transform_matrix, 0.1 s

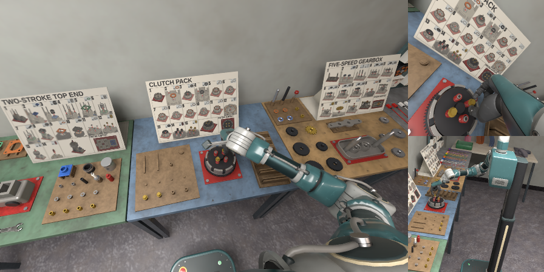R 503 -181 905, 0 -1 -100, 100 -8 0, 9, tips 15 30 125, 16 62 126, 7 45 63, -10 42 56, -22 42 51. Base. Head -11 53. Camera 125 -19 1527, 59 -11 -80, -19 -98 0
matrix: 0.084 0.996 -0.002 0.503 0.996 -0.084 -0.015 -0.181 -0.015 -0.001 -1.000 0.905; gripper: 0.009; thumb: 0.015 0.030 0.125; index: 0.016 0.062 0.126; middle: 0.007 0.045 0.063; ring: -0.010 0.042 0.056; little: -0.022 0.042 0.051
base: 0.000 0.000 0.000
head: -0.192 0.924

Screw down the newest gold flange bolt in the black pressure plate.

matrix: -0.361 0.932 0.003 0.503 0.932 0.361 -0.004 -0.179 -0.005 0.002 -1.000 0.906; gripper: 0.010; thumb: 0.015 0.029 0.125; index: 0.015 0.063 0.125; middle: 0.007 0.045 0.067; ring: -0.010 0.040 0.062; little: -0.021 0.040 0.055
